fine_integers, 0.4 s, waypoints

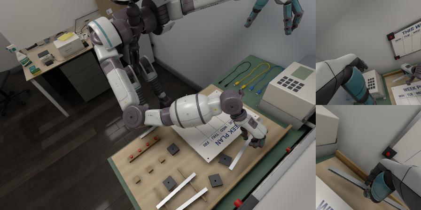R 889 50 104, 1 1 -100, 99 17 1, 10, tips 21 41 153, 30 72 155, 6 73 154. L 720 244 521, 0 0 -100, -97 -26 0, 119, tips 22 14 152, 30 -130 154, 6 -130 154. Base. Camera 1022 -424 891, -59 27 -76, 59 79 -18
88858,4987,10363,-20207,-23997,-214,1046,2115,4126,15299,2977,7156,15479,609,7268,15421,71971,24377,52055,24911,-19128,66,11900,2151,1362,15191,2991,-12959,15360,582,-13012,15448,0,0,0

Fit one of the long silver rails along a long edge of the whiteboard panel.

89274,5756,6906,-19170,-24852,-170,0,2241,5517,14910,2943,6201,15162,622,6928,15268,72043,24421,51969,24909,-19126,60,11900,2151,1362,15191,2991,-12959,15360,582,-13012,15448,-10,13,3
